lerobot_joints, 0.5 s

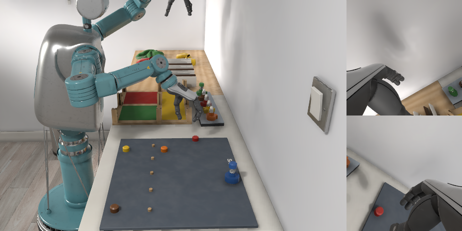R joints 110 100 -89 127 61 -74 59, 447 -482 118, 3 -1 -100, 88 -48 3, 42, tips 15 18 125, 21 76 126, 4 75 125. L joints 127 12 -55 73 65 -115 51, 562 81 412, 0 0 -100, -100 0 0, 96, tips 15 12 123, 21 -106 124, 4 -106 125. Torso joints 184. Base. Camera 103 -1614 652, 23 88 -41, 97 -25 0
{"right_j1.pos": 110.5, "right_j2.pos": 100.3, "right_j3.pos": -89.4, "right_j4.pos": 127.1, "right_j5.pos": 60.6, "right_j6.pos": -74.3, "right_j7.pos": 58.6, "right_grip.pos": 44, "right_thumb_x.pos": 15.1, "right_thumb_y.pos": 18.3, "right_thumb_z.pos": 124.7, "right_index_x.pos": 20.8, "right_index_y.pos": 75.7, "right_index_z.pos": 125.7, "right_middle_x.pos": 4.5, "right_middle_y.pos": 75.1, "right_middle_z.pos": 124.9, "left_j1.pos": 127.0, "left_j2.pos": 12.0, "left_j3.pos": -54.9, "left_j4.pos": 73.1, "left_j5.pos": 65.3, "left_j6.pos": -115.2, "left_j7.pos": 51.2, "left_grip.pos": 100, "left_thumb_x.pos": 15.2, "left_thumb_y.pos": 12.0, "left_thumb_z.pos": 123.1, "left_index_x.pos": 21.2, "left_index_y.pos": -105.7, "left_index_z.pos": 124.2, "left_middle_x.pos": 4.1, "left_middle_y.pos": -106.2, "left_middle_z.pos": 125.3, "t1.pos": 184.2, "forward.pos": 0.0, "left.pos": 0.0, "turn_left.pos": 0.0}

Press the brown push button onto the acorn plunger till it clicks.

{"right_j1.pos": 114.9, "right_j2.pos": 119.4, "right_j3.pos": -90.6, "right_j4.pos": 124.5, "right_j5.pos": 65.5, "right_j6.pos": -70.6, "right_j7.pos": 41.4, "right_grip.pos": 44, "right_thumb_x.pos": 15.2, "right_thumb_y.pos": 18.4, "right_thumb_z.pos": 124.7, "right_index_x.pos": 20.7, "right_index_y.pos": 75.7, "right_index_z.pos": 125.7, "right_middle_x.pos": 4.5, "right_middle_y.pos": 75.2, "right_middle_z.pos": 124.9, "left_j1.pos": 126.5, "left_j2.pos": 12.1, "left_j3.pos": -55.0, "left_j4.pos": 73.6, "left_j5.pos": 65.3, "left_j6.pos": -115.0, "left_j7.pos": 51.4, "left_grip.pos": 100, "left_thumb_x.pos": 15.2, "left_thumb_y.pos": 12.0, "left_thumb_z.pos": 123.1, "left_index_x.pos": 21.2, "left_index_y.pos": -105.7, "left_index_z.pos": 124.2, "left_middle_x.pos": 4.1, "left_middle_y.pos": -106.2, "left_middle_z.pos": 125.3, "t1.pos": 187.3, "forward.pos": 0.0, "left.pos": -0.1, "turn_left.pos": 0.0}
